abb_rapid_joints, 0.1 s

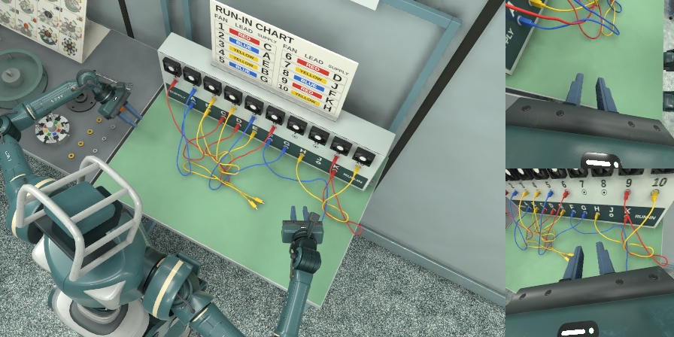R joints 112 109 -99 121 -72 48 -20, 419 -407 210, 75 39 -53, 46 -89 0, 24. L joints 67 62 -66 91 -60 72 -65, 489 230 100, 5 -71 -70, -100 -7 0, 24. Torso joints 359. Base. Camera -130 -476 1593, 39 16 -90, 47 -88 4
T_ROB_R: MoveAbsJ [111.6,109.4,-98.9,120.6,-72.3,48.0,-20.3], vmax, fine, tool0;
T_ROB_R: g_MoveTo 23.7;
T_ROB_L: MoveAbsJ [67.4,62.0,-65.9,91.2,-60.3,71.9,-64.5], vmax, fine, tool0;
T_ROB_L: g_MoveTo 23.7;
Set_torso [358.6];
Set_base [0.0,0.0,0.0];

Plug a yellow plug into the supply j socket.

T_ROB_R: MoveAbsJ [111.6,109.4,-98.9,120.5,-72.2,48.0,-20.5], vmax, fine, tool0;
T_ROB_R: g_MoveTo 24.3;
T_ROB_L: MoveAbsJ [67.4,61.9,-66.0,91.3,-60.5,71.9,-64.3], vmax, fine, tool0;
Set_base [0.0,-2.1,0.0];
